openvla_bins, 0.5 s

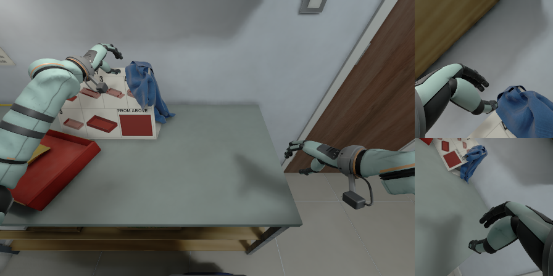R 242 68 433, -12 49 86, -48 -79 39, 39, tips 13 14 105, 18 65 105, 4 66 105. L -298 -248 528, 18 -11 98, -15 98 14, 31, tips 13 -17 104, 17 -61 105, 3 -61 105. Base. Head 0 36. Camera 1314, 0 -68 -73

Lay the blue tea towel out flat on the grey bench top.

128 128 128 128 128 128 124 128 128 128 128 128 128 128 128 128 134 125 136 130 129 130 99 128 128 128 128 128 128 128 128 128 128 128 128 128 128
